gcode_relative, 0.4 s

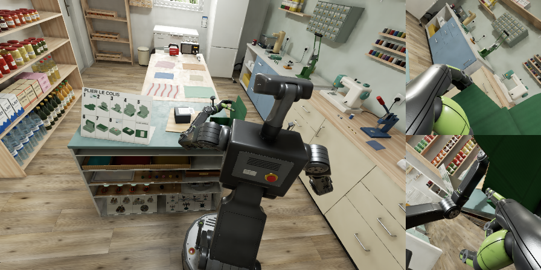R 296 -38 1029, -74 65 -16, 67 74 -8, 52, tips 16 26 125, 27 146 94, 5 40 64, -10 38 59, -21 37 54. L 649 122 1031, 18 -98 0, -98 -18 0, 96, tips 16 28 116, 21 -86 125, 4 -85 126, -17 -142 101, -37 -122 87. Base. Camera -583 192 1701, 77 7 -63, 19 -97 12

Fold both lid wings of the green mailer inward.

T1 G91 G1 X-0.4 Y7.9 Z0.6 A0.0 B0.0 C0.0 S51.9
T2 G91 G1 X-3.7 Y3.9 Z0.6 A0.0 B0.0 C0.5 S95.4
T2 M100 (index) 0.0 1.9 0.0
